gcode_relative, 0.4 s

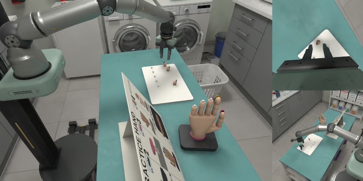R 712 183 72, 0 0 -100, 78 -62 0, 36. Base. Camera 452 -766 623, 6 77 -64, 99 -12 -5

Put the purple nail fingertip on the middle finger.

G91 G1 X1.1 Y-3.0 Z-8.1 A0.0 B0.0 C-2.1 S36.0
M100 (base) 0.0 0.3 0.0
